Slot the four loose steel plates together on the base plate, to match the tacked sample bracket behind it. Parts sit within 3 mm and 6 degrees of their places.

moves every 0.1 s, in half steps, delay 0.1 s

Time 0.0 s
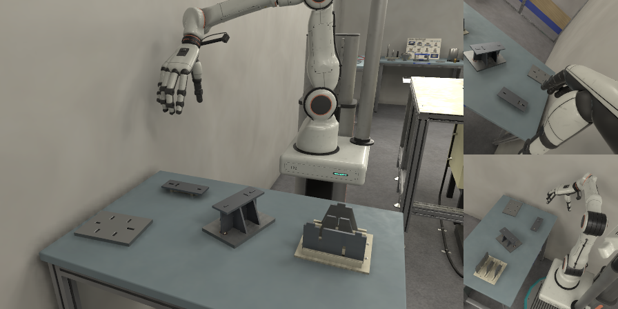C522 R465567548500600500463499407136t521485675i530648677m506649678r482650673l460647646e573484568

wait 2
Ri501500500m501500500r500485502l500497502
Ri503500500m502500500r501441491l502469509
Rm503500500r502417458l509424494
Ri502501500r503433425l510416454
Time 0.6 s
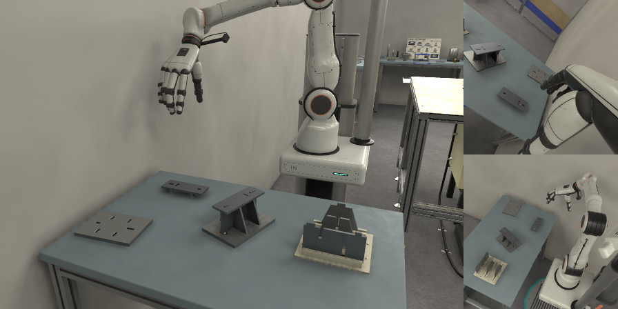C522 R465567548500600500463499407136t521485675i532648677m507649678r483604669l462624654e573484568

Rr502472437l506449436
Rr501495469l501488453
Rr501500493l500501482
Ri501499500r501500497l501501493
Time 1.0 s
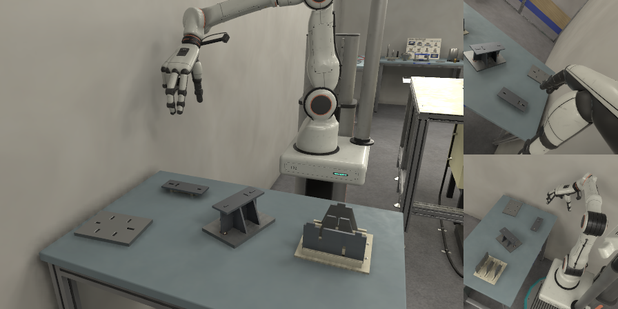C522 R465567548500600499463499407136t521484675i533648677m509649678r486557596l469555589e573484568

R501498488t500506502i501494501m500494500l501501496
R499496470t500511501i500490500m500488500
R497492443t500511501i500494499m500488500
R498490417t500511500i500496498m500488500l500500499
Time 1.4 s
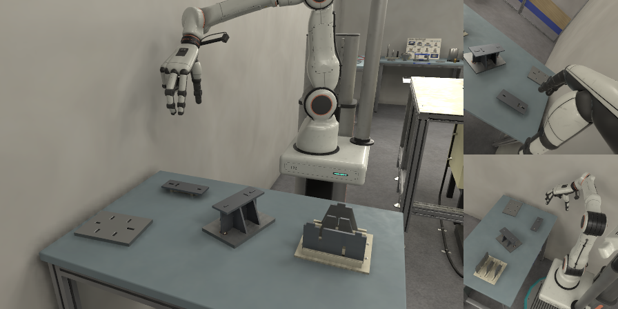C522 R464566542500600500463500407120t522495677i533635679m509638678r486557594l470555585e573484567

R504488400t500511500i500494499m500488500
R508488392t500512500i500489500m500488500
R515488389t500511500i500489500m500488500
R518490391t500511500i500489500m500488500
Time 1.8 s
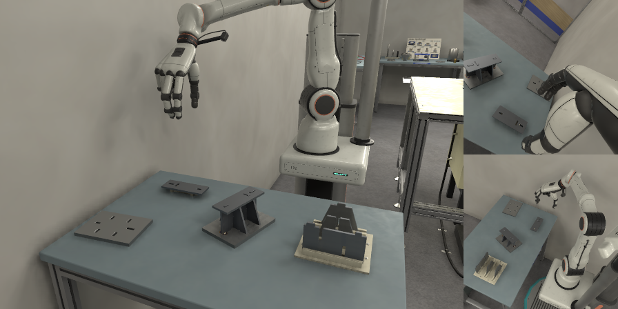C522 R466564519501600501463501407093t522509677i533624678m509622678r486557594l470555585e573484566

R524490394t500510500i500489500m500488500
R532490397t500509500i500489500m500488500
R538490395t500509500i500488500m500488500
R542492400498502502500t500509500i500488500m500488500
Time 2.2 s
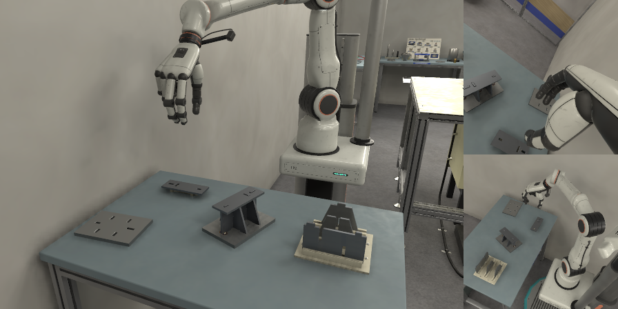C522 R472563495501600501463501407066t522521677i533610678m509606678r486557594l470555585e574484565

R548494402t500510500i500488500m500488500
R555492405t500510500i500487500m500488500
R561492407t500510500i500487500m500488500
R565492410t500511500i500487500m500495500
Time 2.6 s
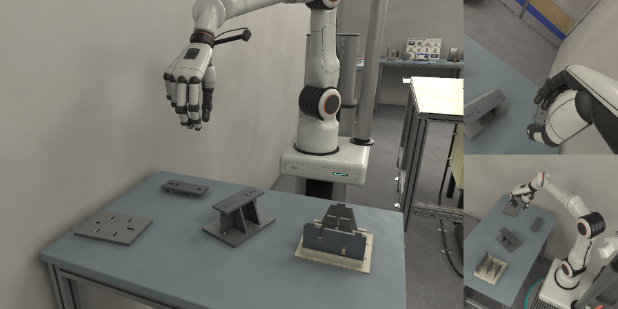C522 R484561475500600501462501408037t522534677i533593678m509590678r486557594l470555585e576483564

R569494412t500511500i500494500m500495500
R574494419t500504500m500499500
R577494425t500508498i500494498m500493498r499500498l501500499
R583492428t500503500i500498500m500498500r499500500l501500500
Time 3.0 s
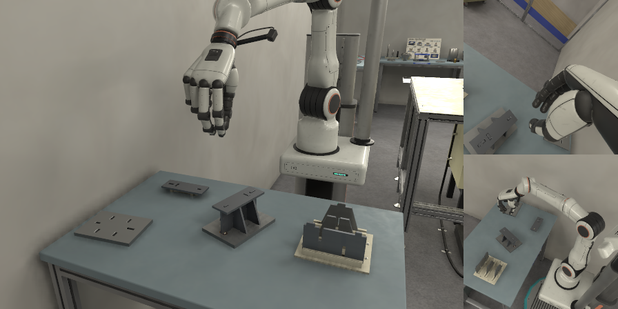C522 R500560456500600501462501408020t522544676i533585678m509586678r486557593l470555584e577483564

R587492432t500504499i500498499m500498499
R590492438t501513497i499495499m500495498r500501497l500501497
R594492445t500501500i500501500m500501500r500501500l500500501
R595492449t500505499i500498500m500498500r500500499l500500499
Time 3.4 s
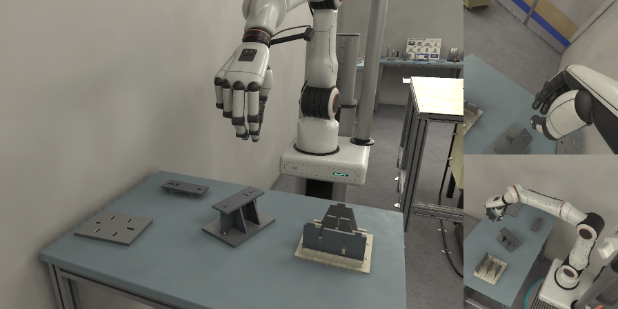C522 R519559442500600501462501408006t522554675i533581677m509581676r486557592l470556583e578483564

R601492453t499494502i501504501m500504502r500500502l500499502
R600492461
R604492468l501500501
R605492472500500500500
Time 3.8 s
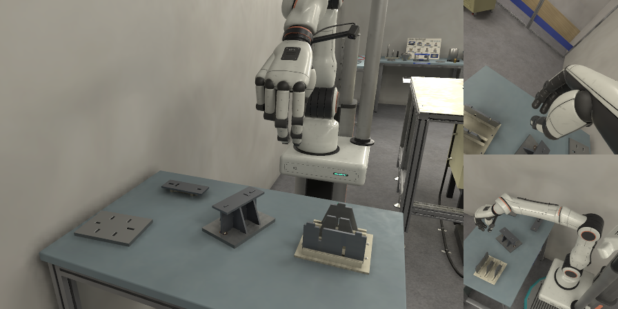C522 R539558434500600500462500408015t521548676i534584678m509585678r486557593l469555585e579483564

R609492478
R608492486
R605492494
R607492498
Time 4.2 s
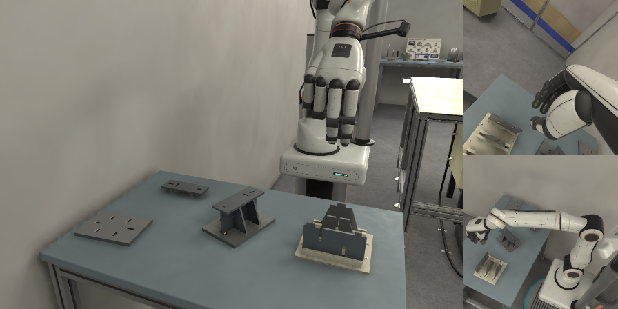C522 R565556430499600500461500408016t521548677i534585678m509585678r486557594l470555585e580483565

R600496504
R584502508
R554508507
R530512505
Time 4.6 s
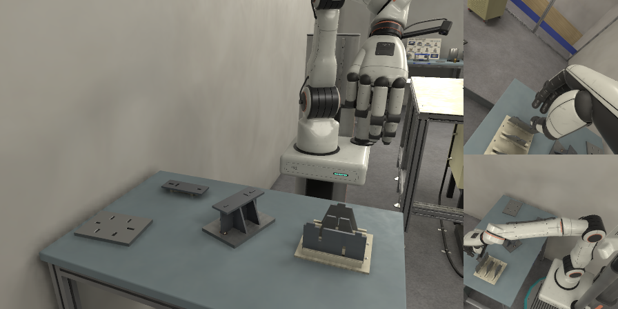C522 R584556430499600500461500408016t521548677i534585678m509585678r486557594l470555585e580483565

R510510505
hold
R498498502
hold
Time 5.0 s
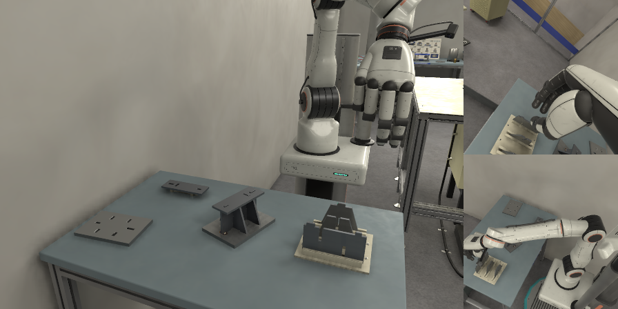C522 R585558431500600500461500408016t521548677i534585678m509585678r486557594l470555585e580483565

hold
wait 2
R498498504
hold
hold
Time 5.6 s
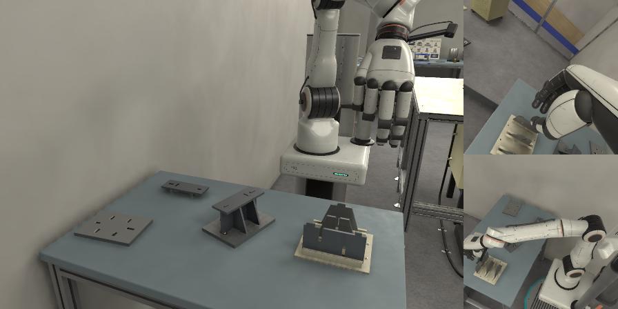C522 R585558431500600501461500408016t521548677i534585678m509585678r486557594l470555585e580483565

R498498502
B500495500
B500482500
B500466500
B500456500
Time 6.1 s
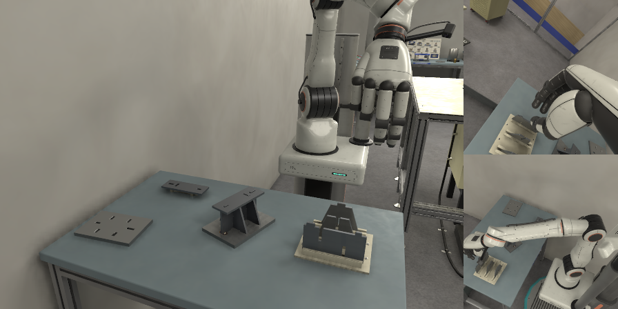C522 R581558433500600501461501408016t521548677i534585678m509585678r486557594l470555585e573483568

B499455500
B499463500
B500478500
hold
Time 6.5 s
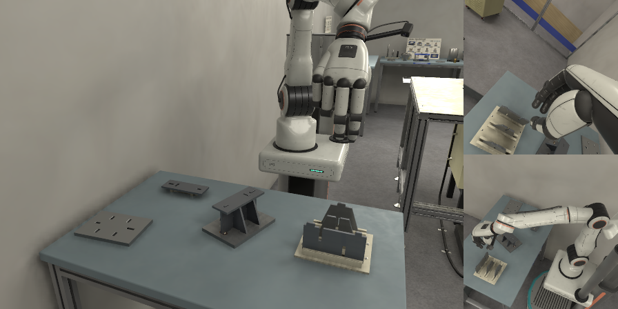C522 R563557440500600500461500408016t521548677i534585678m509585678r486557594l470555585e559483574

hold
hold
hold
hold
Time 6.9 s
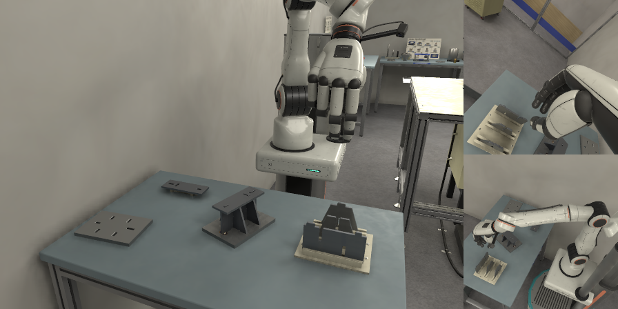C522 R564558440500600501461501408016t521548677i534585678m509585678r486557594l470555585e559483574

R498500502
R500508502e500510500
R500522502e500522500
R498532502e500534500
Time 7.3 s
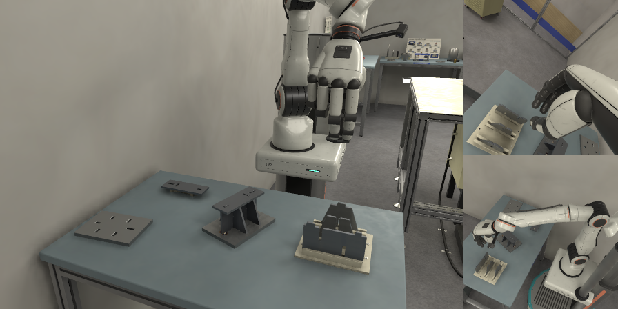C522 R564559440500600501461501408016t521548677i534585678m509585678r486557594l470555585e559486574

R498542502e500540500
R498550502e500542500
R500548502e500540500
R500540502e500540500
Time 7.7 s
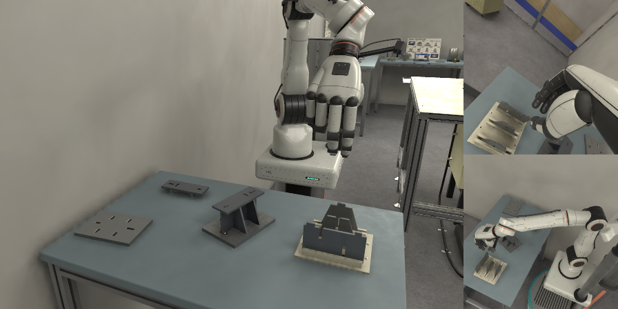C522 R564568440500600501461501408016t521548677i534585678m509585678r486557594l470555585e559492574

R498536502e500540500
R498538502e500542500
R498538502e500540500
R500536502e500540500
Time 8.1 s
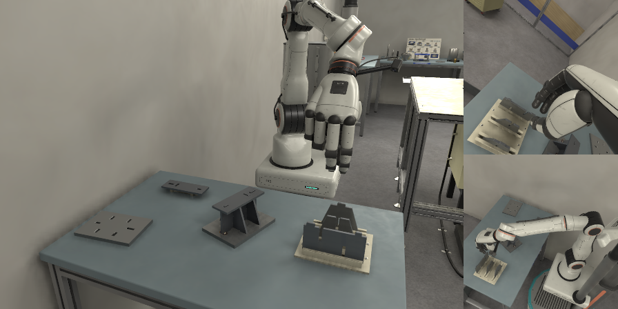C522 R564579440500600501461501408016t521548677i534585678m509585678r486557594l470555585e559504574

R500538502e500540500
R500538502e500540500
R498536502e500538500
R498536502e500540500
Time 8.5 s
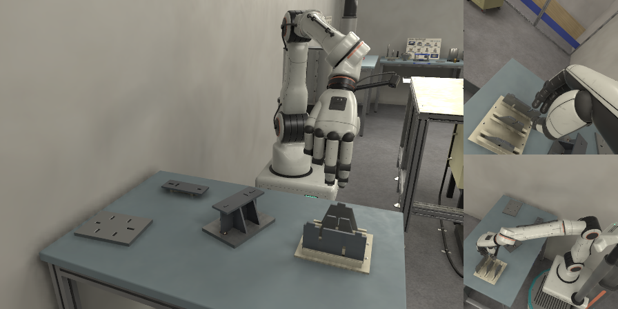C522 R564587440500600501461501408016t521548677i534585678m509585678r486557594l470555585e559512574

R498540502e500542500
R500542502e500542500
R500538502e500540500
R500532502e500540500
